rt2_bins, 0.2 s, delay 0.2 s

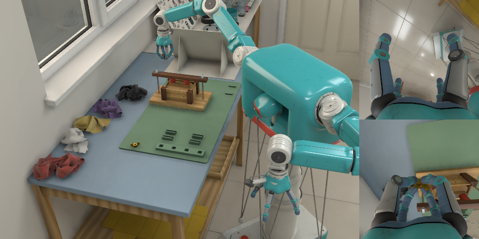R 215 -775 186, 0 0 -100, 13 99 0, 13, tips 0 -13 121, 13 0 121, 0 13 121, -13 0 121. L 384 397 216, 0 0 -100, 51 -86 0, 126, tips 0 73 123, 73 0 123, 0 -73 123, -73 0 123. Base. Camera 1036 1161 1224, -34 -75 -57, -89 45 -6

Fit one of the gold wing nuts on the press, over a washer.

0 131 131 130 128 128 137 255 128 128 128 128 128 128 128 128 128 128 128 128 128 128 128 128 128 128 0 128 128 128 128 128 128 128 128 128 128 128 128 128 128 128
